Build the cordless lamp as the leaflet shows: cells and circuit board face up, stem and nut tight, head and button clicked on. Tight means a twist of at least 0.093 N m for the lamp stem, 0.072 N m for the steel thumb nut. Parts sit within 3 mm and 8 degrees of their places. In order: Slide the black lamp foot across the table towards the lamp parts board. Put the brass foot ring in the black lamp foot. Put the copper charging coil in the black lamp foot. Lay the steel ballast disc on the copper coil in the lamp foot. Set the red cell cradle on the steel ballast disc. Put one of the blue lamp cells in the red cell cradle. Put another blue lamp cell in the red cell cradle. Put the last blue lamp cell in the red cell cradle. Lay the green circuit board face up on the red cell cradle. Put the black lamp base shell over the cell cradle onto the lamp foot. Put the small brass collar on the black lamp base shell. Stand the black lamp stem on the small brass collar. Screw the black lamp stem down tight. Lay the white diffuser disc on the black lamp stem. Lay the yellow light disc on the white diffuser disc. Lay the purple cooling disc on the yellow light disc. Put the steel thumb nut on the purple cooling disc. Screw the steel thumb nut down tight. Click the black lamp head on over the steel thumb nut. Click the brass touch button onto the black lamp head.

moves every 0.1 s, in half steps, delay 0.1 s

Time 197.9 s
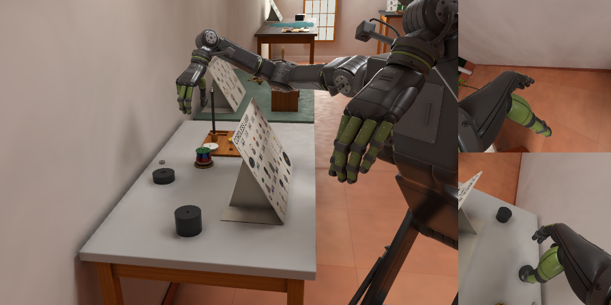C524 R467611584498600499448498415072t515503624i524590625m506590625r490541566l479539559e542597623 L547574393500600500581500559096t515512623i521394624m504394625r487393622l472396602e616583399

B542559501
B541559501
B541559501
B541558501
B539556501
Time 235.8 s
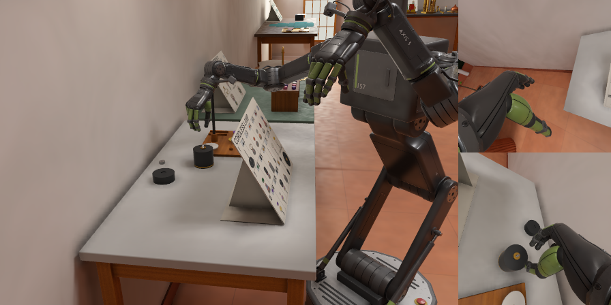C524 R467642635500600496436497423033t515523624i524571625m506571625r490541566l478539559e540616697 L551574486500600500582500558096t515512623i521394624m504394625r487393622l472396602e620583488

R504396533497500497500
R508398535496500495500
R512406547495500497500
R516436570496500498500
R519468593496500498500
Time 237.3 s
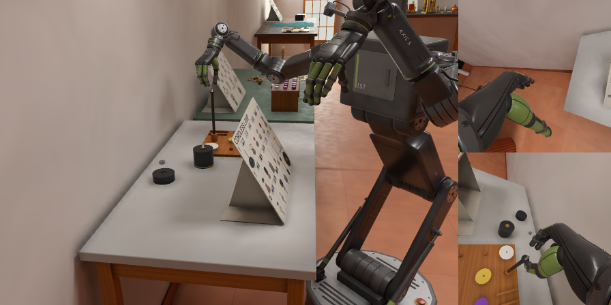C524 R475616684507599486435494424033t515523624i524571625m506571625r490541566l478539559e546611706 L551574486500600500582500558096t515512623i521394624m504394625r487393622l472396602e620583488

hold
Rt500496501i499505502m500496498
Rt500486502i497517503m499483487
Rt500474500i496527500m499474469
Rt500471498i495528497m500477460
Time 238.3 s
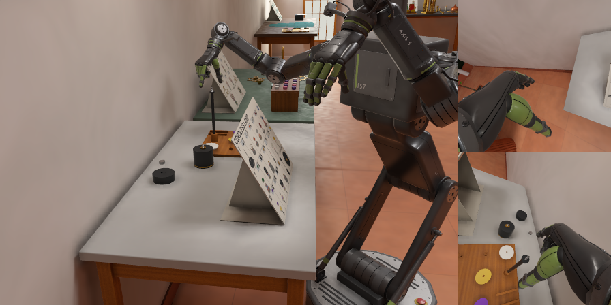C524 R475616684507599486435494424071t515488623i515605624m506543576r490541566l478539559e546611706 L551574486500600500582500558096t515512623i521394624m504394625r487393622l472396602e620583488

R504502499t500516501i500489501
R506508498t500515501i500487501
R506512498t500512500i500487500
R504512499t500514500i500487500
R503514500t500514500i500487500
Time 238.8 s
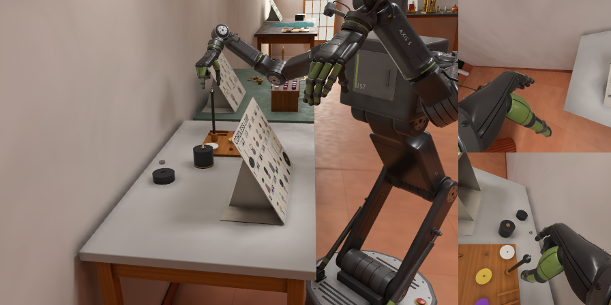C524 R475618683507599486435494424048t515505624i515591625m506543574r490541566l478539559e546613706 L551574486500600500582500558096t515512623i521394624m504394625r487393622l472396602e620583488

R503516500t500513500i500487500
R504514499t500501500i500498500
R504514499t500504499i500495499m500500498r500500498l501500498
R503514500t500502500i500496500m500500501r500499500l501500500
R503516500i500496500m500500501r500500501
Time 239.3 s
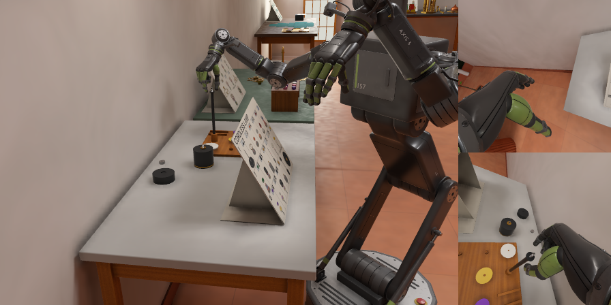C524 R475622683507599486435494424028t515518624i515577625m506543574r490541566l478539559e548616705 L551574486500600500582500558096t515512623i521394624m504394625r487393622l472396602e620583488

R503518500t500500501i500500501r500500501
R504518499t500505499i500495499m500500498r500500499l500500499
R504510499t500502500i500498500m500501500r500500499l500499500
Rt501507499i501493499m500500498r500500498l500500499
R502498499t500498500i500501500m500500501r500500501l500500501
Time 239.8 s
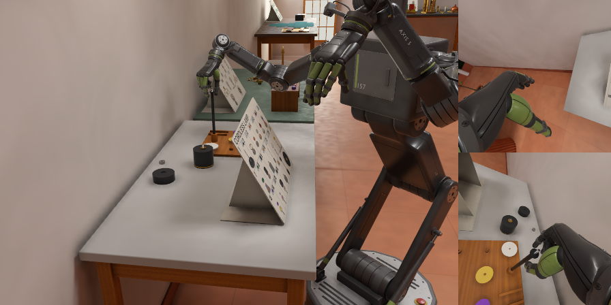C524 R475627683507599486435494424019t515523624i515571625m506543573r490540565l479539559e549619704 L551574486500600500582500558096t515512623i521394624m504394625r487393622l472396602e620583488

Rt500503500i500497500m500500501
Rt500503501i499498501
Rt500503500
Rt500504500i500496500
Rt500505500i500494500
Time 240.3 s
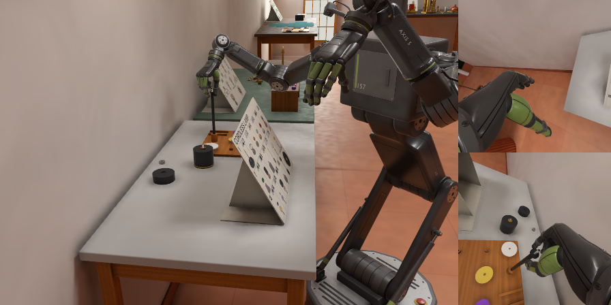C524 R475627683507599486435494424014t515527624i515568626m506543574r490540566l479539560e549619704 L551574486500600500582500558096t515512623i521394624m504394625r487393622l472396602e620583488

Ri500494500
Rt500504500i500495500
Rt500504500i501494500
Rt500505500i501494500
Ri501494500
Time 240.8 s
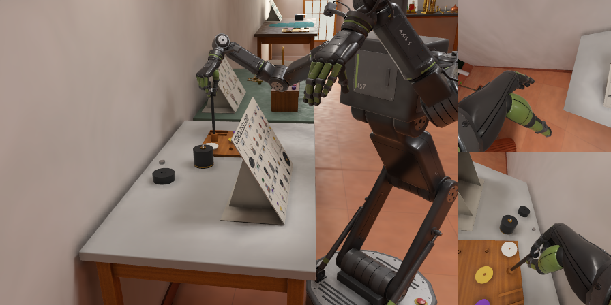C524 R475627683507599486435494424004t515533625i516561626m506543574r490540566l479539560e549619704 L551574486500600500582500558096t515512623i521394624m504394625r487393622l472396602e620583488

Rt500501499i500497499
Rt500506498i501494498m500500499r500500499l500500499
Rt500508497i501493497m500500497r500500497l501500497
Rt500509498i501493498
R504492499m500500497r500500497
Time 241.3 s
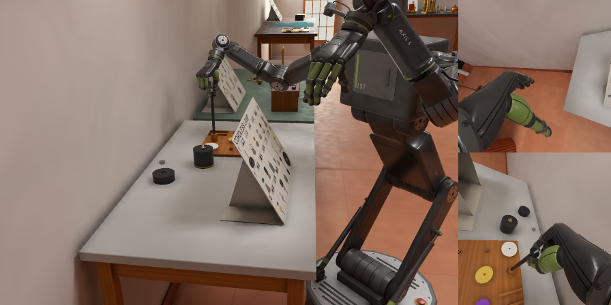C524 R475627683507599486435494424001t515534624i516557626m506544573r490540565l479539559e549619704 L551574486500600500582500558096t515512623i521394624m504394625r487393622l472396602e620583488

R504482499t501508498m500500497r500500497l500500498
R503468500m500500497l500500498
R503456500m500500497r500500497l500500498
R503452500m500500497l500501498
R503454500
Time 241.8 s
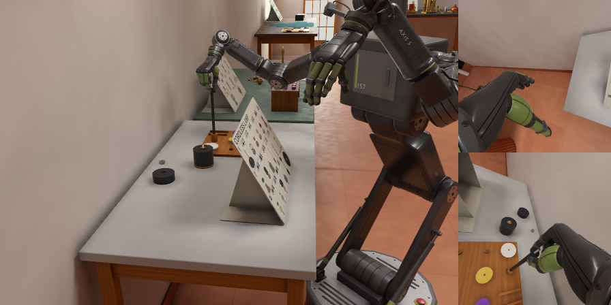C524 R475622683507599486435494424001t515535624i516558626m506544568r490540561l479539555e547616705 L551574486500600500582500558096t515512623i521394624m504394625r487393622l472396602e620583488

R503466500m500500497r500501498l500501498
hold
R504494499
Rm500501499r499501499l500501499
R503496500
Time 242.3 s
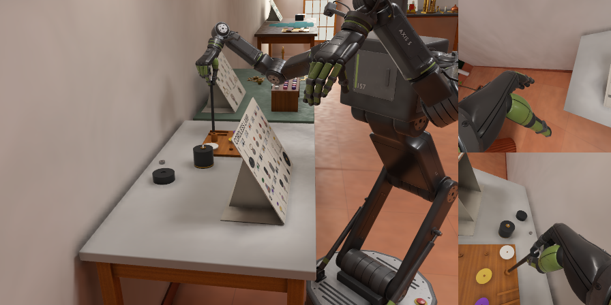C524 R475616684507599486435494424001t515535624i516558626m506544565r490541558l479540553e546612706 L551574486500600500582500558096t515512623i521394624m504394625r487393622l472396602e620583488

R500494484
R497492458500498500500
R494488433500494500500
R490484415500494500500
R488480406500494500500
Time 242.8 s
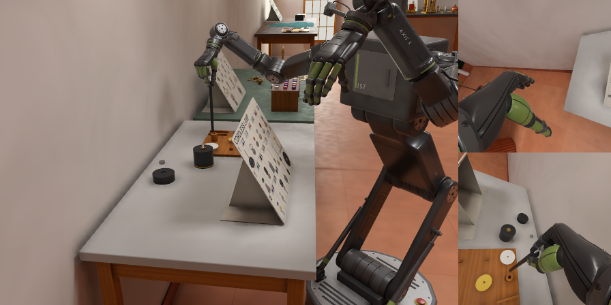C524 R474615676508599487437494423002t515535624i516558626m506545564r490541557l478541552e544611705 L551574486500600500582500558096t515512623i521394624m504394625r487393622l472396602e620583488

R487478405498494501500
R488480404498494501500
R488480404498494501500
R490482405498492501500
R490482405498492501500
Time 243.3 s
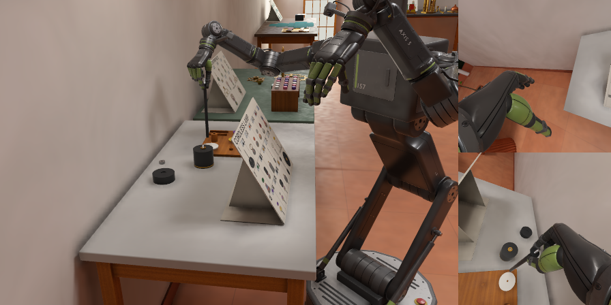C524 R470610650509599488442495419002t515535624i516558626m506545564r490541557l478541552e537601702 L551574486500600500582500558096t515512623i521394624m504394625r487393622l472396602e620583488

R490484412
R492486434498496501500
R497490461
R501494486
hold
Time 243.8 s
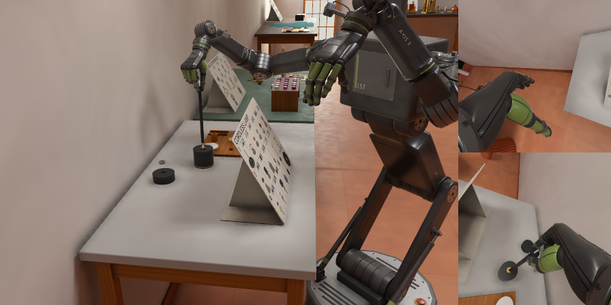C524 R467607631509599488446495416002t515535624i516558626m506545564r490541557l478541552e528602690 L551574486500600500582500558096t515512623i521394624m504394625r487393622l472396602e620583488

R504496502498500501500
hold
R503500497
R503502497t502507498r500501500
R504504499
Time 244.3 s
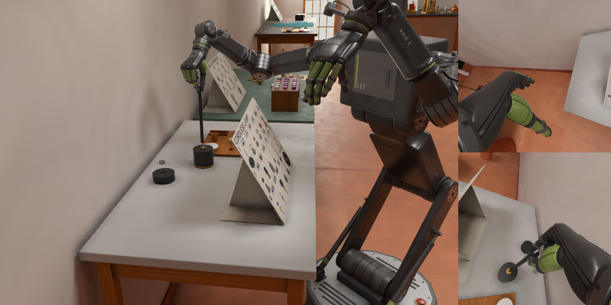C524 R467608631509599487446494416002t515535624i516558626m506545564r490541557l478541552e528602690 L551574486500600500582500558096t515512623i521394624m504394625r487393622l472396602e620583488

R503506500
R503506500
R503504500
hold
hold
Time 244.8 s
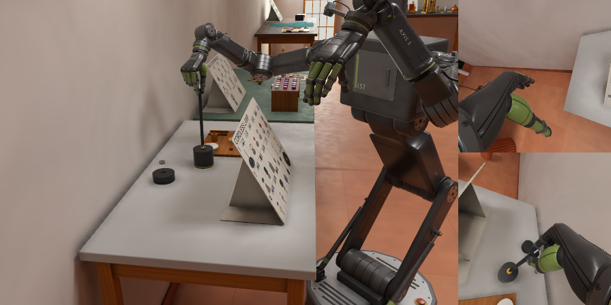C524 R467610631509599487446494416002t516535624i516558626m506545564r490542557l478541552e528603691 L551574486500600500582500558096t515512623i521394624m504394625r487393622l472396602e620583488

hold
R503502500
R503506500
R503508500
R503506500
R503502500
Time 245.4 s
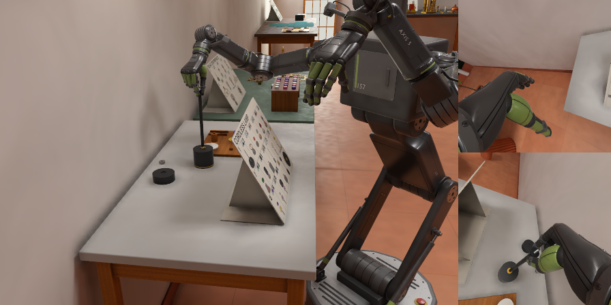C524 R467611631509599487446494416002t516535624i516558626m506545564r490542557l478541552e529604691 L551574486500600500582500558096t515512623i521394624m504394625r487393622l472396602e620583488

hold
hold
hold
R503502500t500501500i500501500m500499504
Rt500487502i501514502m499496520r500500501l500500501
Rt499470502i502533502m498517549r500498503l501499502
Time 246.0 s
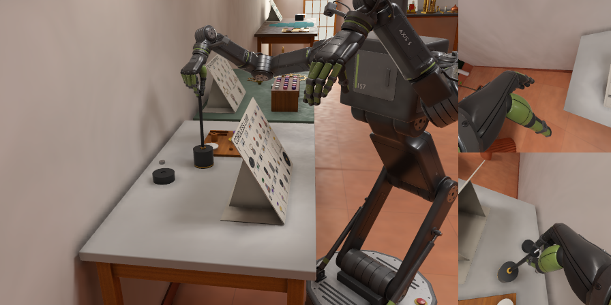C524 R467612631509599487446494416002t516534625i516559626m506544567r490542557l478541552e529604691 L551574486500600500582500558096t515512623i521394624m504394625r487393622l472396602e620583488

Rt499459499i506541499m498550555r500498506l501498503
Rt500468498i504529497m499562538r500499504l501498506
Rt500482497i506518496m501546513r500500503
Rt500491498i503508498m502521501r500500502
Rm502507499r500500502l500500502
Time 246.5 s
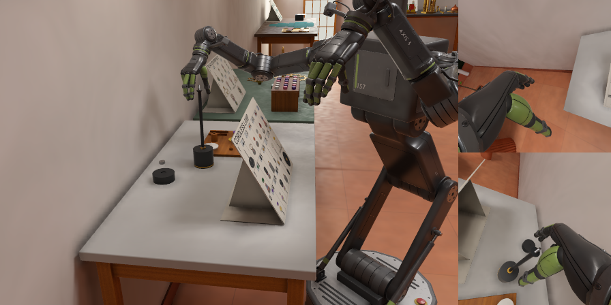C524 R467612631509599487446494416096t515492624i522604625m505602626r490540563l479539558e529604691 L551574486500600500582500558096t515512623i521394624m504394625r487393622l472396602e620583488

Rt500499500i501498501m501500500r500500503
R502498499503494503500t500511501i500488501m500489499r500500502
R503498497507484505500
R505500496510474510500t500513501i500489500m500489500
R505502496513466513500i500490499m500488500
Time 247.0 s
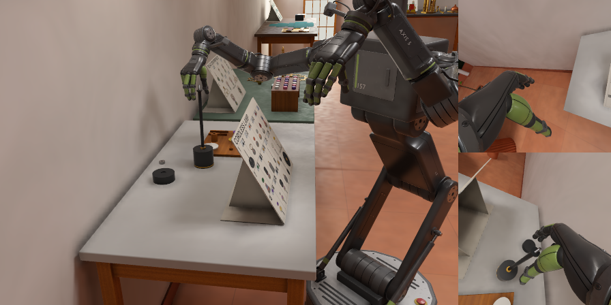C524 R467612631507599491453495412082t515498624i523594626m506595625r490540566l479539560e528604690 L551574486500600500582500558096t515512623i521394624m504394625r487393622l472396602e620583488

R505504496512468511500i500488500m500488501
R506502498509476508500t500502498i500488500m500488500
R504500499505470506500t500507499i500487500m500488500
R503498500501452504500t500509500i500488500m500488500
R502496499500438500500t500511500i500488500m500488500
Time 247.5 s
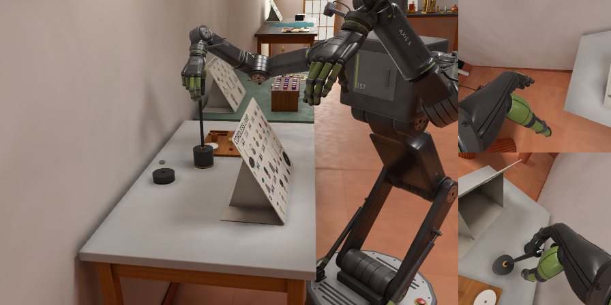C524 R467614631500600500482500402053t515508625i524576625m506577625r490540566l479539560e525603686 L551574486500600500582500558096t515512623i521394624m504394625r487393622l472396602e620583488

R503496497500436500500t500506500i500495500m500495500e469474450
R503496497500452500500t500504500i500495500m500494500
R506496501501478502500t500504500i500495500m500494500
Rt500505500
R504498502500500500500t500506500i500495500m500494500
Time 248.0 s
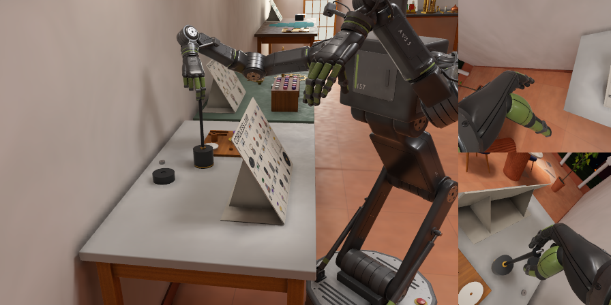C524 R467614631500600500521500402032t515518625i524565625m506564626r490540566l479539560e520599676 L551574486500600500582500558096t515512623i521394624m504394625r487393622l472396602e620583488

Rt500506500i500495500m500494500
Rt500506500i500495500m500494500
Rt500507500i500494500m500494500
Rt500507500i500494500m500494500
Rt500507500i500494500m500494500
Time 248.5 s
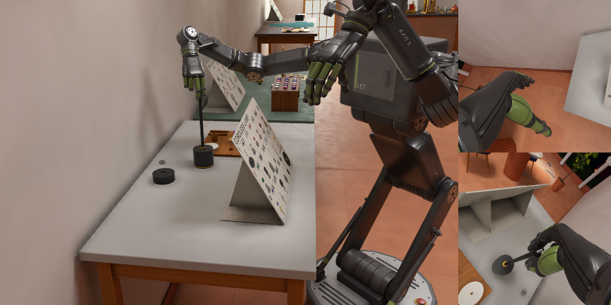C524 R467614631501600500521500402015t515527625i524557626m506556626r490540566l479539560e520599676 L551574486500600500582500558096t515512623i521394624m504394625r487393622l472396602e620583488

Rt500507500
Rt500506499i500500499m500498499
Rt500503499i500499499m500498499
R503498500500516500500t500506498i499494498m500496498r500500499l500500499
R503500500500540500500t500510497i498491498m500493497r500500497l500500497e518508537
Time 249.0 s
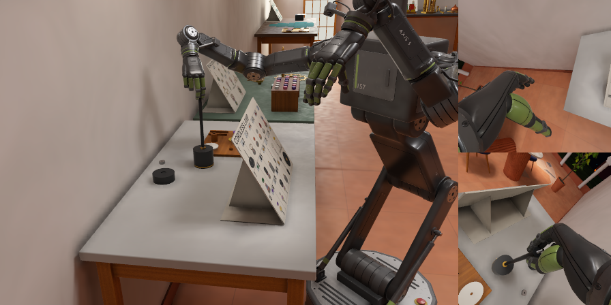C524 R467614631501600500520500402005t515534624i524555626m506552626r490540566l479539560e520599676 L551574486500600500582500558096t515512623i521394624m504394625r487393622l472396602e620583488

R503500500501564502500t500509498l501500497
R503500503501584502500t501510498r500500497
R503502503500596500500t502511497r500500497l501501497
R503502500500598500500t502513496i498493497m499494497
R504502499500598500500i498492497r500500497
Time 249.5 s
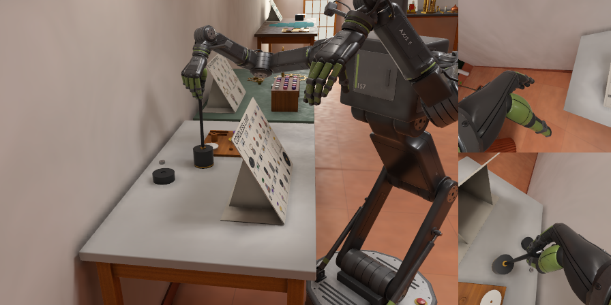C524 R467614631500600500452500412003t515534625i524553626m507551626r490540561l479540555e528601691 L551574486500600500582500558096t515512623i521394624m504394625r487393622l472396602e620583488

R504502499498600501500t502513496r500501497l500500498
R504502499500600500500l500500498
R504502499500598500500t503512496m499493496r500501497l500500498
R503502497500590500500
R503502497501574502500m499494497
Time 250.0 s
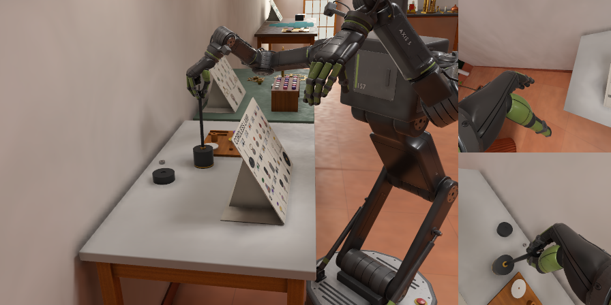C524 R467614631500600499402500482001t514535624i525553626m506550625r490541557l479540552e530600694 L551574486500600500582500558096t515512623i521394624m504394625r487393622l472396602e620583488

R503498497503550500500t501506498i499496498m500498499
R503496497502524499500t500499500i500501500m500502501r500500501l500500501
R503496497502482499500t500498500i500503500m501504501
R502498499500434500500t500496500i500504500m500506500
R503498500500406500500t500489500i501514500m500518500r500500502l500500502
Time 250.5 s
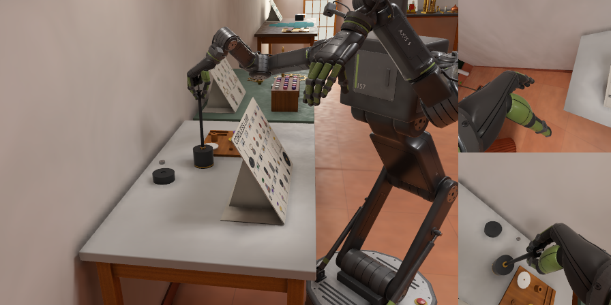C524 R467614631500600500400500499005t514533624i525555626m506551625r490541558l478540553e526602687 L551574486500600500582500558096t515512623i521394624m504394625r487393622l472396602e620583488

R504496502500398500500t501488500i499513500m500519500r500499504l501498503
R504496499498396501500t501494500i498509500m500513500l501498503
R502496499497396500500t501502500i498502499m500502500r500498503l501499503
R502496499497396500500r500500502
R502496499498396501500i500499500r500500502l500500502
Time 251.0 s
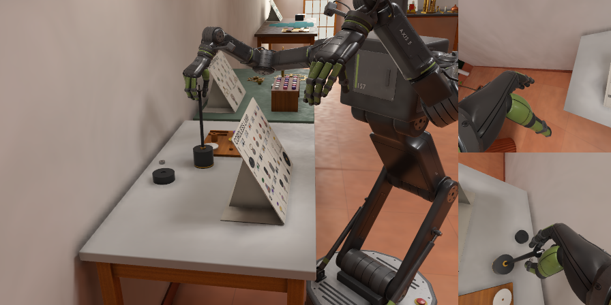C524 R467614631501600500442501419028t515525624i524567625m506568625r490539562l479538557e531599695 L551574486500600500582500558096t515512623i521394624m504394625r487393622l472396602e620583488

R503496500498394501500t500502500r500500502
R504496499500394500500r500500503l500501502
R506496498501422502500t500504500i500494500m500496500
R506496498501464502500t500504500
Rt500504500i500494500m500496500
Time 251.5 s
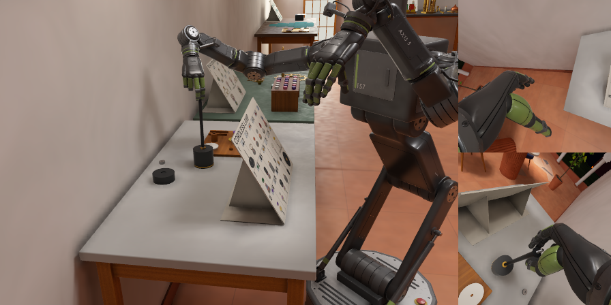C524 R467614631500600499520499402021t515529624i524564626m506565625r490540566l479539559e520599678 L551574486500600500582500558096t515512623i521394624m504394625r487393622l472396602e620583488

Rt500504500i500494500m500496500
Rt500504500i500494500m500496500
R502498499t500504500i500494499m500496500
Rt500504500i500494499m500496500
Rt499500500i500499500m500496500
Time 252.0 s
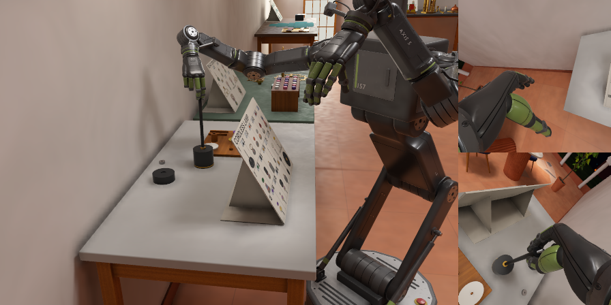C524 R467614631500600500521500402008t516534625i524555626m506559625r490540566l479539559e520598677 L551574486500600500582500558096t515512623i521394624m504394625r487393622l472396602e620583488

R503498500500516500500m500495500
R503502500500538500500m500495500
R503502500500564500500m500495500
R503500500500586500500t500504499i499497499m500500499
R503498500500596503500t501509498i499495498m500500499r500501498l500500499
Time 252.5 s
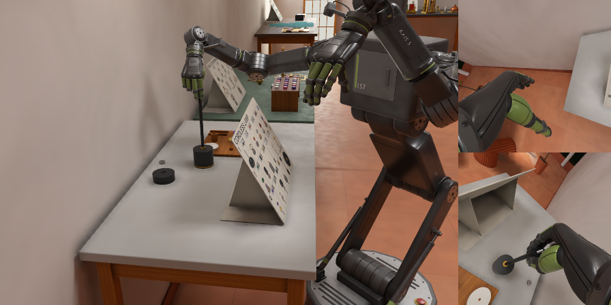C524 R467614631501600500486500401006t514533625i524555626m506552625r490540566l479539559e523600684 L551574486500600500582500558096t515512623i521394624m504394625r487393622l472396602e620583488

R503498500500598503500t502513496i498493497m500498498r500500497l500500497
R503496497498598501500t503513496i498493497m500496498
R503496497497598500500i498492497m499495497r500500497l501500497
R503496497499598498500r500500497l501501498
R502498499500600500500t505512496m499496498l501501498
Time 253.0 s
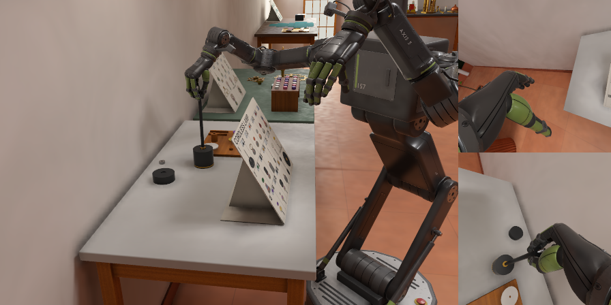C524 R467615631500600500414500449002t513536624i524554625m506553624r491540562l479539556e531599696 L551574486500600500582500558096t515512623i521394624m504394625r487393622l472396602e620583488

R503496497500590500500m500497499r500500497l500500498
R503496497500574500500t505511497m500498500l500500498
R504496499500550500500t502505499i499496499m500499500r500500499l500500499
R503494500502524499500t500499500i500500499m500500499r500500502l500500501
R503492500502508499500t500497500i500502500m500503500r500500502
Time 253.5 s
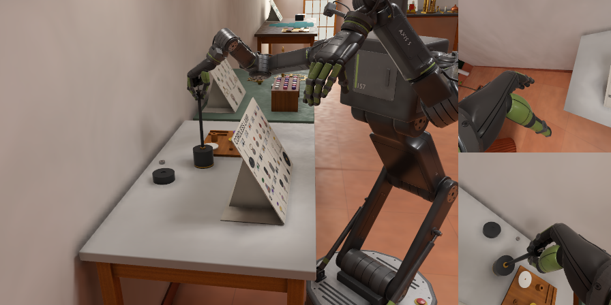C524 R467614631499600499401499512002t513536624i524555626m506551624r491540559l479540553e526602687 L551574486500600500582500558096t515512623i521394624m504394625r487393622l472396602e620583488

R503494500t500496500i500504500m500505500
Rt501491500i500512500m500513501r500500502l500500502
Rt502491500i500510500m500512501l501499502
Rt502495500i499507500r500500502l501499503
Rt501500500m501503501r499500502l500499502
